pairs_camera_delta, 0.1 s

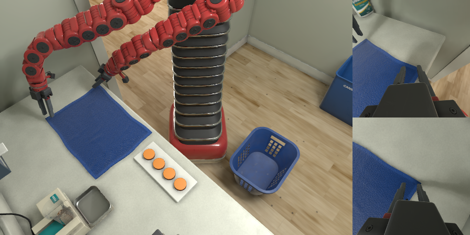R -580 -19 1135, -6 78 62, -93 -26 25, 30. L -395 -170 1235, -68 33 66, 15 -81 57, 30. Camera 1846, -5 -58 -81

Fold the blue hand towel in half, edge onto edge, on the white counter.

R: position x=+0 y=+0 z=+0 | L: position x=+1 y=+9 z=+12
